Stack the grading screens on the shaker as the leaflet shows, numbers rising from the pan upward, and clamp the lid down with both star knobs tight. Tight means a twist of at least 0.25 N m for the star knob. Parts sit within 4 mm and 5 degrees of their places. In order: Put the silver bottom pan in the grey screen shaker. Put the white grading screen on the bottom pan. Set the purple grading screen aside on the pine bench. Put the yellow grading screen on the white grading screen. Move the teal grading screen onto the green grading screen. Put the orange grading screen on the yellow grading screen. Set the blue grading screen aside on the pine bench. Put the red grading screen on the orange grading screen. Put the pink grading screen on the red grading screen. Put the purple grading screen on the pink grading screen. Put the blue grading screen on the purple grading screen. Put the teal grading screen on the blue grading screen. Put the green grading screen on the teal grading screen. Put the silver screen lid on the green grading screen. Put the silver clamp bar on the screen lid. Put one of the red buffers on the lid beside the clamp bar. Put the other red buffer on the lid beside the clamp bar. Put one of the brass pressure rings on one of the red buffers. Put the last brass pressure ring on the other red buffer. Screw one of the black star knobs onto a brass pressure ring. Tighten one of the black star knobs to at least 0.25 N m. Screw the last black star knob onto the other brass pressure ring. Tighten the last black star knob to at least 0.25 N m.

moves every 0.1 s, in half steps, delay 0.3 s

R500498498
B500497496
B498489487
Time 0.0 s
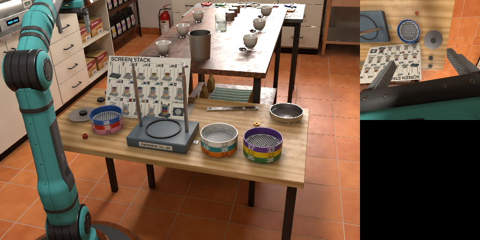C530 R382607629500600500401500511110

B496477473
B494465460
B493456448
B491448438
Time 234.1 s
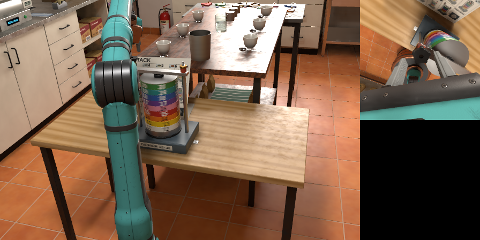C530 R439623605500600500591500542058

B476552493
B474557493
B472561492
B470564491
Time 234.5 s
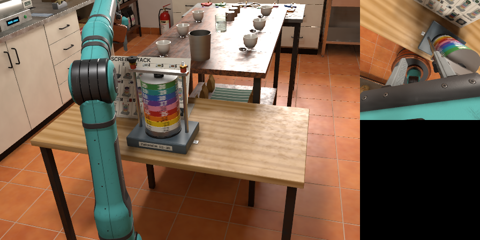C530 R423623611500600500591500541058

B470565491
B470565491
R502496496 B471564491
B472561491
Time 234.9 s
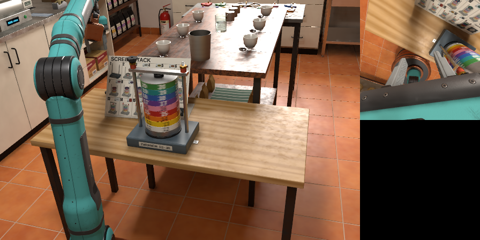C530 R399623620500600500592500538058

B474557492
B476552493
B478546494
B482539495
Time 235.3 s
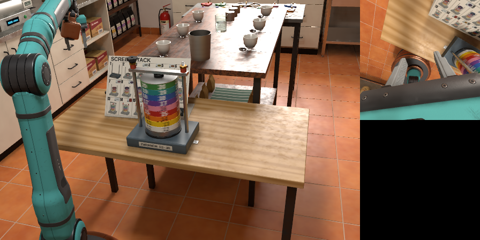C530 R377623630500600500593500536058

B486531496
B490522497
B494512498
hold
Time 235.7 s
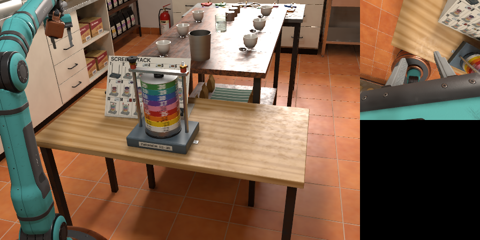C530 R362623636500600500594500535058

hold
hold
hold
hold
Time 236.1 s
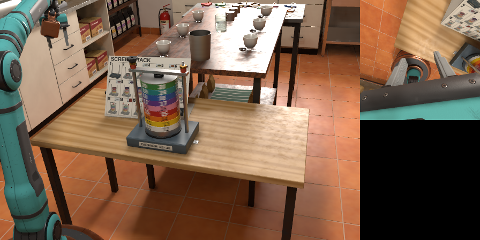C530 R360623637500600500594500534058

hold
R501502503500492500500
R504510512500484500500
R508524529500466500500
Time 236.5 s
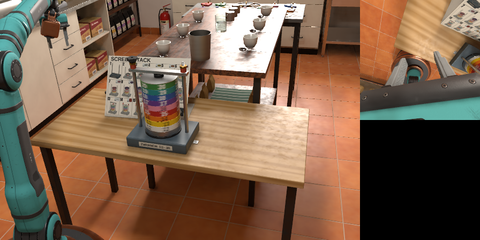C530 R360623638500600500594500534058

R512538546500448500506
R516552562500430500500
R519562574500418500500
R521568582500410500500
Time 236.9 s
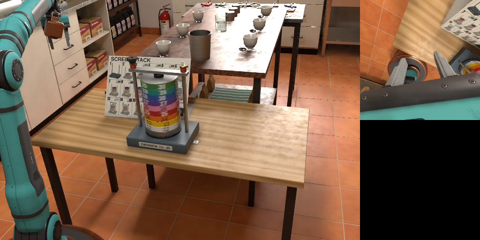C530 R361628643500600500585500552064

R521570585500406500500
R522572585503404500500
R521570585503404501500
R522570585502406499500
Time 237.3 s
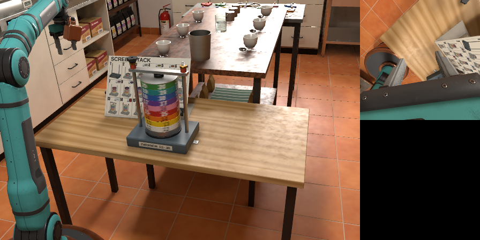C530 R364637655500600499556501583064

R520570586502406499500
R520572586502406500500
R523572585502406500500
R523574586502408500500
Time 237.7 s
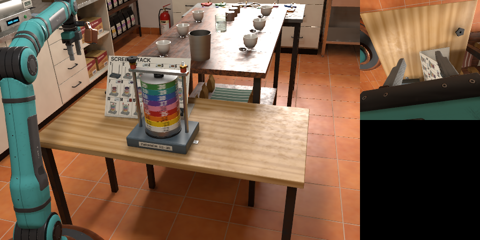C530 R367649669500600499506501600064

R525578585502408500500
R528586584502412501500
R530590582503414499500
R533600580501418498500
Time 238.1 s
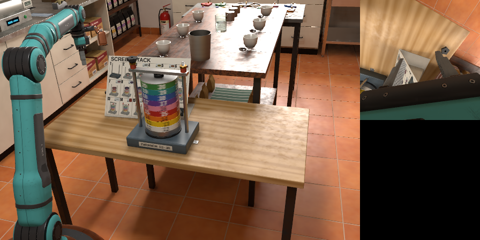C530 R371661683500600499455500589064

R534606577501422498500
R538612574501426499500
R540614572501428502500
R540612569503432501500
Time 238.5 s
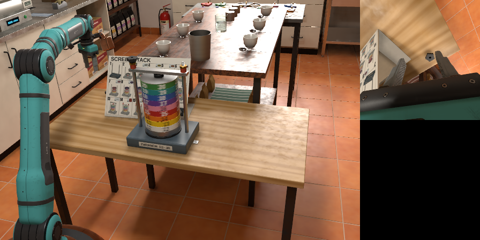C530 R376677696500600499419500559064

R536606565501438502500
R531590555502448499500
R526572545502458500500
R519552531502470500500
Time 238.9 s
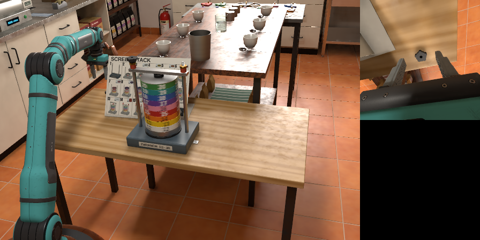C530 R382696708500600500403500524064

R512534519502480500500
R507518510
hold
R502498500500498500500
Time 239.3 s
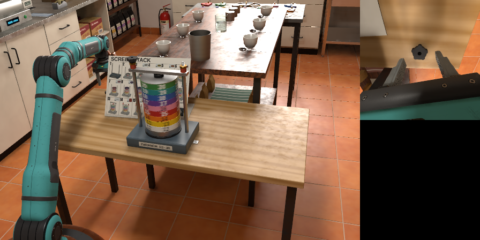C530 R386706715500600500400500504064

hold
hold
hold
hold
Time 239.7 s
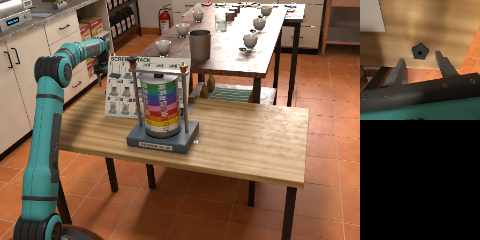C530 R386707715500600500400500502064

hold
R498496498
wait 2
R498506498500502500500
R498516498500504500500
R498528498
R500536498500504500500
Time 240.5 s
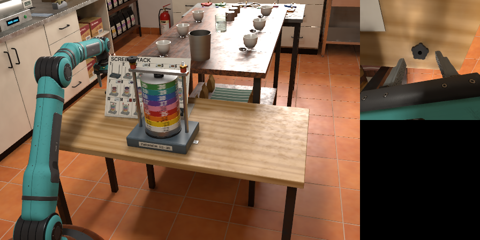C530 R386707715500600500400500502064

R500540498
R500540498
R500532498
R500524498
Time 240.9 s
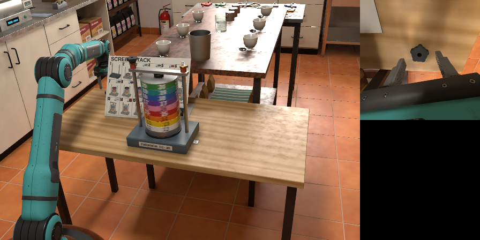C530 R386712715500600500400500504064

R500514498
hold
hold
hold
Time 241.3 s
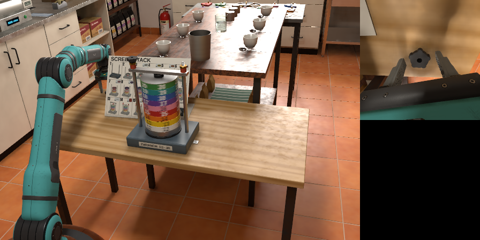C530 R386718716500600500400500504064

R500496498500500500460
R500496498500500500460
R500496498500500500460
R500496498502500500460
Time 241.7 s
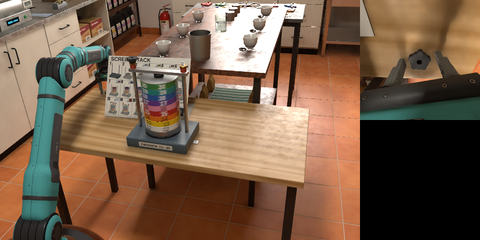C530 R386719716500600500400500504058

R500494496502500500490
R500484496500500500490
R500470496500500500490
R504442496
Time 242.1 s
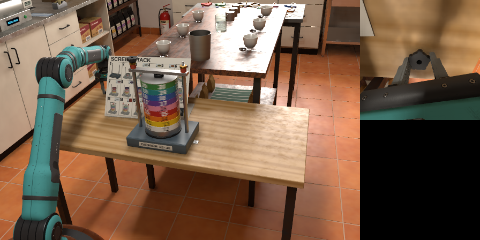C530 R386719716500600500400500504041

R508414494500498500500
R520380489500494500500
R533354483500490500500
R547340474500488500500
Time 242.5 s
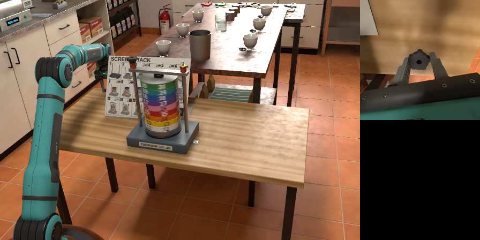C530 R386712715500600500400500504041

R559336471500488500500
R570340466500488500500
R581344463500488500500
R588350453500486500500
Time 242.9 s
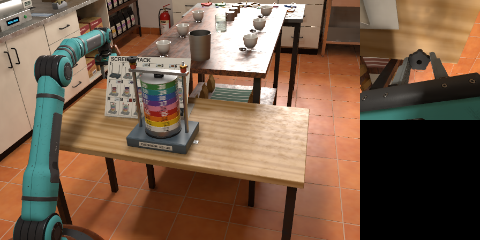C530 R393688712500600500400500498041

R595356445500484500500
R597370431500478500500
R598382417500472500500
R593400400500464500500
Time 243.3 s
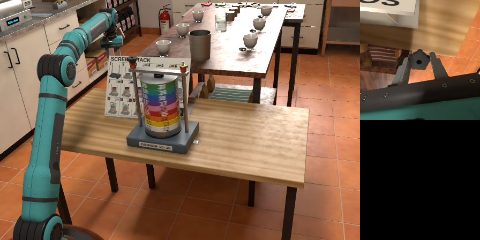C530 R406664706500600500400500491041

R588416385500456498500
R582432375500450498500
R579444368499446498500
R576452366498444499500
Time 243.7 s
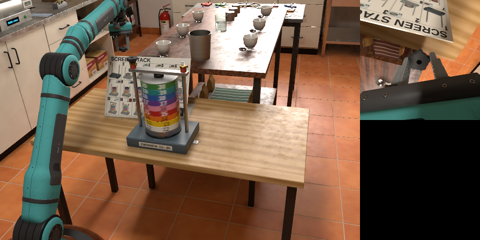C530 R423646689500600501405500469041

R577458364498444499500
R575462363500444500500
R576464363500442500500
R576466364500442500500
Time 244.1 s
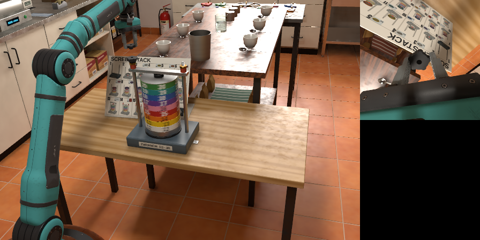C530 R434640671500600500417500445041

R579468364499442499500
R581468363499444499500
R581466363499446498500
R582466362500446500500
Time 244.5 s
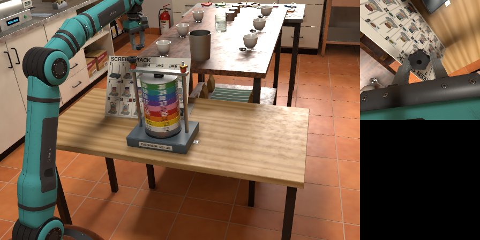C530 R446635650500600501439500421041

R582466363500446500500
R585464364500446500500
R586466364497448499500
R586466365498448499500
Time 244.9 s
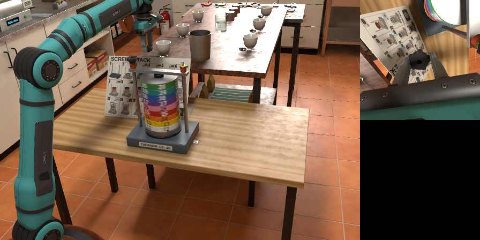C530 R460630628500600501466501406041

R587470366498450498500
R584474372498452498500
R581480381498456498500
R571486399498462498500
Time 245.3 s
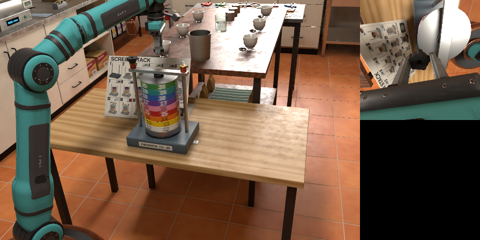C530 R473625607499600501494501400041

R560492418498468500500
R544496441500478500500
R529498460500486500500
hold
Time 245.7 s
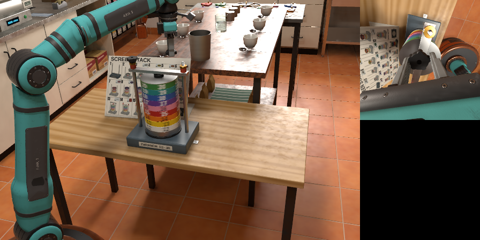C530 R485623590500600500517500402041

hold
hold
hold
hold
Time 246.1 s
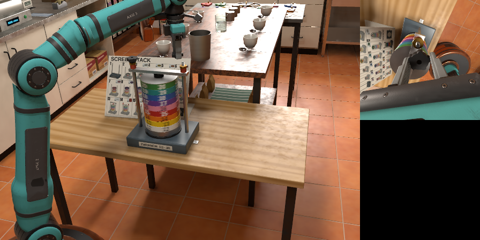C530 R489623585499600500523501403041

hold
hold
R498498500
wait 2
R510504502
R519508505
R526516504
R524520504
R514522501
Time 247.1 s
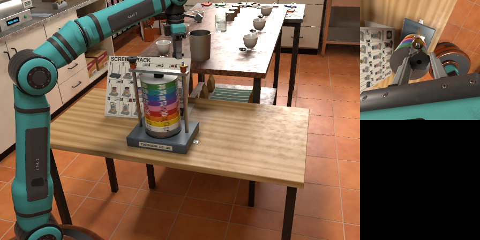C530 R491623585500600500523500403041

R504522499
R500522500
R498518500
R496514499
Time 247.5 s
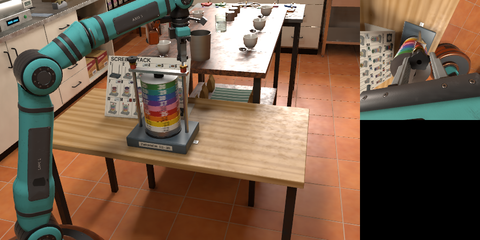C530 R494627586499600500523500403041

hold
R496502499500500500500
hold
hold
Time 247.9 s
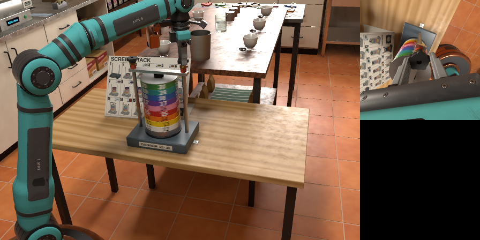C530 R494629586500600500523500403041

hold
R496502499500528500500
R496502499500560500500
R494502499500598500500
R494502499500622500500
R494502500500638500500
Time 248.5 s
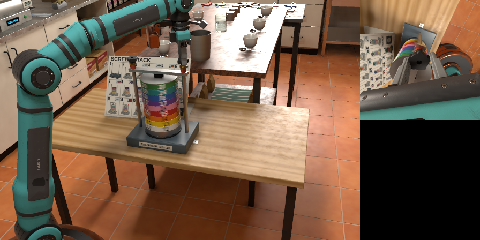C530 R494629586500600500512500401041

R494502501500644500500
R494502500500646500500
R496502501500648500500
R496502501500648500500
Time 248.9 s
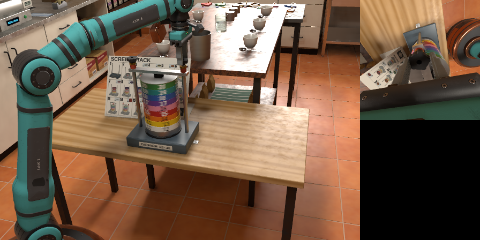C530 R494630586500600500444500417041

R494502501500648500500
R496502500500648500500
R496502501500648500500
R496502500500648500500
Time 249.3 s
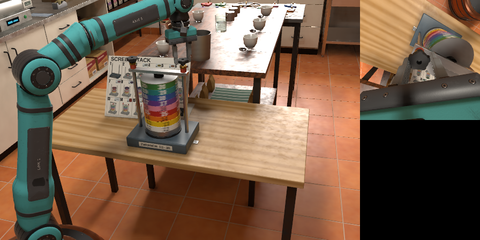C530 R494630586500600500401500483041

R498502500500648500500
R498502501500648500500
R497502500500648500500
R497502500500648500500
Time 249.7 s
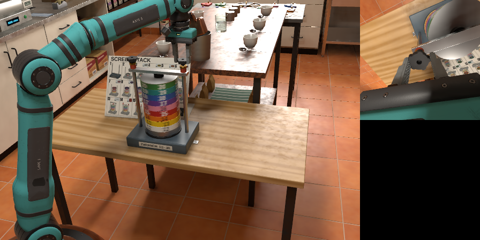C530 R494630586500600500420500561041

R498502499500648500500
R498502499500648500500
R498502498500646500500
R498502498500646500500
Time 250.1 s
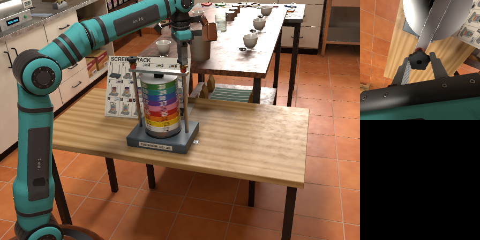C530 R494630587500600500490500599041

R497502499500648500500
R496502497500648500500
R497502497500648500500
R497502498500648500500
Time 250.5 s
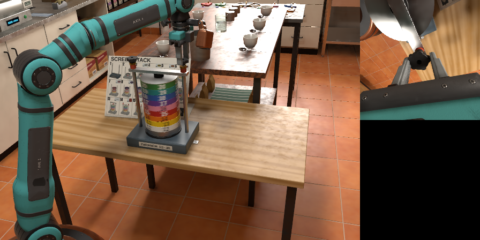C530 R494630586500600500565500576041

R497502496500648500500
R497502497500646500500
R496502498500630500500
R495502497500608500500
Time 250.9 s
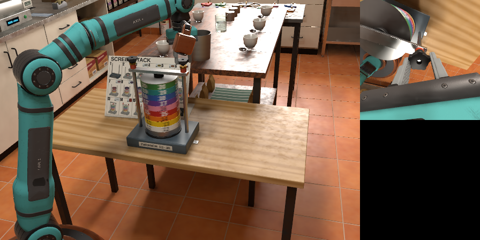C530 R495630586500600500600500504041

R495502498500572500500
R495500498500540500500
hold
hold
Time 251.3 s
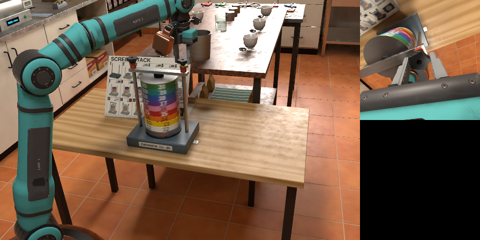C530 R494630586500600500583500444041

hold
hold
R496502498500500500514
R496502498500500500513
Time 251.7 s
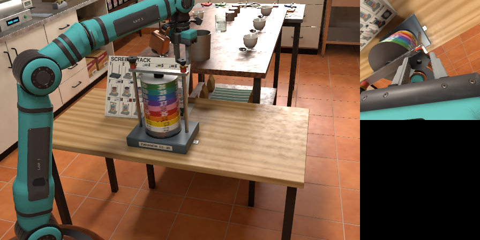C530 R494630586500600500579500438041

hold
hold
R498496501500490500500
R498496501500464500500
R498496501500432500500
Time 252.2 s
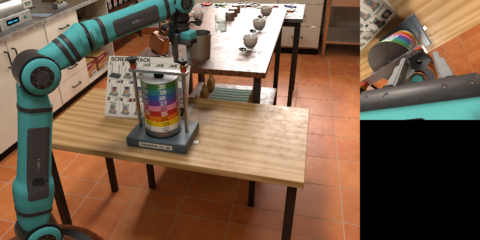C530 R494630586500600500579500438054

R498498501500396500500
R498498501500372500500
R498498501500358500500
R498498500500354500500
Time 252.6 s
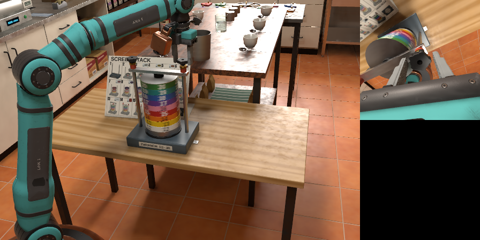C530 R494630586500600500590500457054

R498496500500352498500
R496496499500352498500
R496496500501350498500
R496498499500350500500
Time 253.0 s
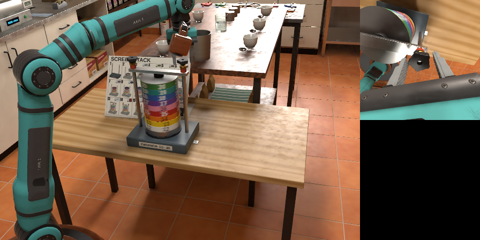C530 R494630586499600500594501533054

R497498500500350500500
R496498500500352500500
R496498499502352499500
R496498498502352500500
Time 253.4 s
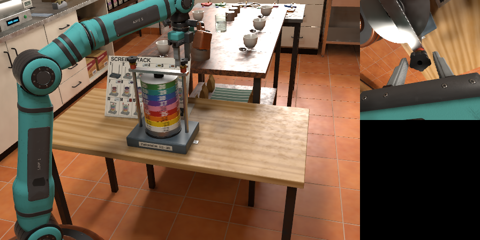C530 R494630586500600500539500592054

R496498498502352500500
R497498497500352500500
R497496498501350498500
R497496497501350499500
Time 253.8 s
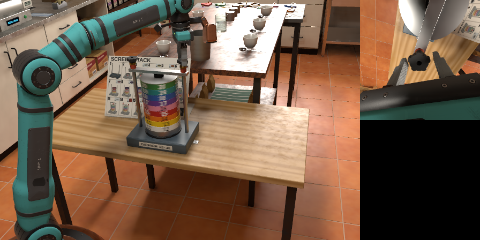C530 R494630586500600500459500591054

R498496497500350500500
R498498496500352500500
R497498497500352500500
R498498498500352500500
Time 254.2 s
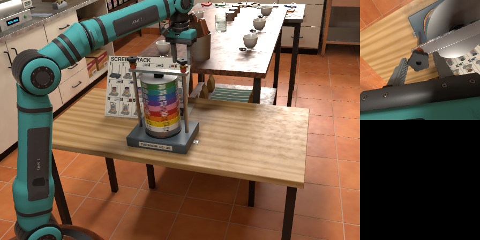C530 R493630586500600500405500531054

R498498498500352500500
R499498497499360502500
R500498497499380502500
R500498497500410500500
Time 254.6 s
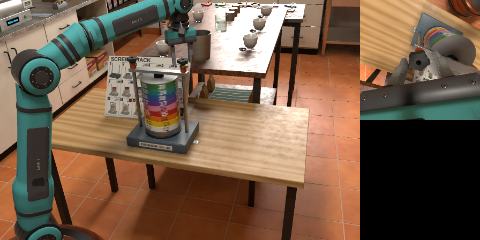C530 R493630586501600500413501451054

R499498498500448500500
R497498499500476500460
R497498499500492500460
R498498501500498500460
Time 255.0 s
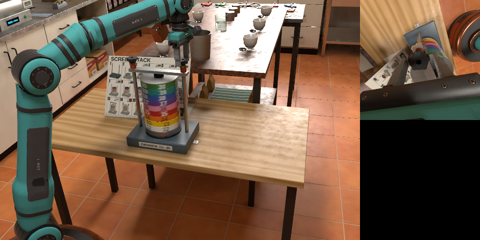C530 R494630586500600500460500408054

R497498499500500500490
R497498499500512500490
R497498499500536500490
R497498499500568500500
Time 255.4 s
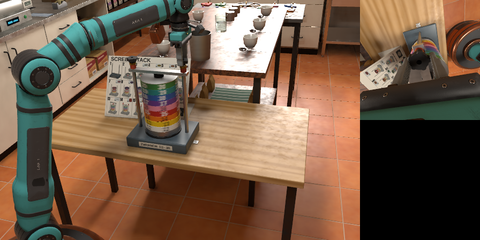C530 R494630586500600500466500406041

R497498499500604500500
R497498499500628500500
R497498500500642500500
R496498499500646500500
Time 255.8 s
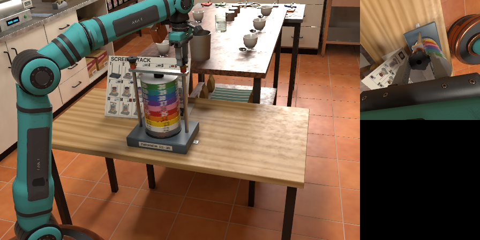C530 R494630586500600500446500416041

R496498500500648500500
R496498499500650500500
R496498500500650500500
R496498498500650500500
